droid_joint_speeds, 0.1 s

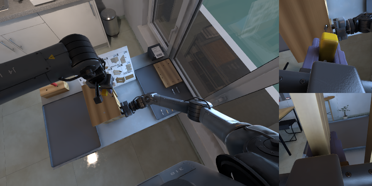R joints 25 17 -65 60 -33 44 9, 389 90 191, 2 100 0, 100 -2 0, 20. L joints 106 15 -109 100 -73 13 148, 458 41 427, 0 0 -100, -45 -89 0, 26. Torso joints 660. Base. Camera 209 -21 965, 30 -13 -94, -40 -92 0

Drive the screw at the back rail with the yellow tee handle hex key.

[0.00, 0.00, 0.00, 0.00, 0.00, 0.00, 0.00, 0.55, 0.00, 0.00, 0.00, 0.00, 0.00, 0.00, 0.00, 1.00, 0.000, 0.000, 0.000, 0.00]
